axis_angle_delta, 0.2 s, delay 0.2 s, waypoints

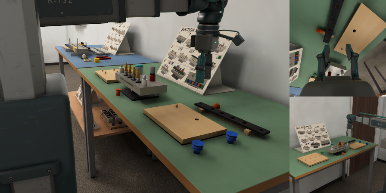R 128 -604 934, 0 0 -100, -58 82 0, 48. Base. Camera -490 -168 1109, 89 -34 -32, -35 -94 2

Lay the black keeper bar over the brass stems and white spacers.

position: -4.9 -4.6 -5.0; rotation: 0.01 -0.01 -1.00 18.3
base: 0.0 0.0 0.0
